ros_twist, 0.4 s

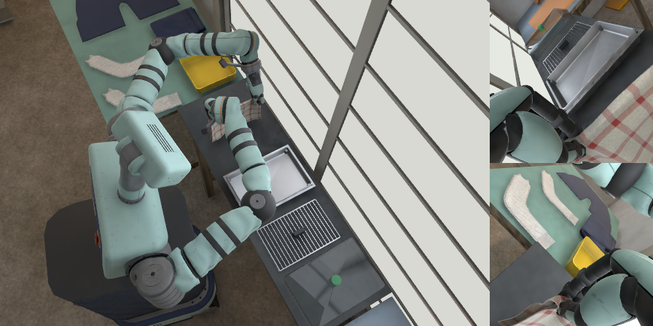R 368 265 129, 0 1 -100, -19 98 2, 0, tips 12 38 103, 18 46 105, 3 47 103. L 518 291 130, 0 2 -100, -19 98 2, 0, tips 10 -36 103, 18 -40 105, 2 -45 104. Base. Camera 270 -467 1308, 12 42 -90, 96 -28 -1

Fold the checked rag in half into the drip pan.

right_twist: {linear: {x: 0.017, y: -0.074, z: 0.010}, angular: {x: 0.07, y: 0.01, z: 0.03}}
right_gripper: {position: 0.000}
right_thumb: {thumb_x: 0.000, thumb_y: 0.000, thumb_z: 0.000}
right_index: {index_x: 0.000, index_y: 0.000, index_z: 0.000}
right_middle: {middle_x: 0.000, middle_y: 0.000, middle_z: 0.000}
left_twist: {linear: {x: 0.014, y: -0.070, z: 0.011}, angular: {x: 0.07, y: 0.02, z: 0.01}}
left_gripper: {position: 0.000}
left_thumb: {thumb_x: 0.000, thumb_y: 0.000, thumb_z: 0.000}
left_index: {index_x: 0.000, index_y: 0.000, index_z: 0.000}
left_middle: {middle_x: 0.000, middle_y: 0.000, middle_z: 0.000}
cmd_vel: {linear: {x: 0.000, y: 0.000}, angular: {z: 0.000}}
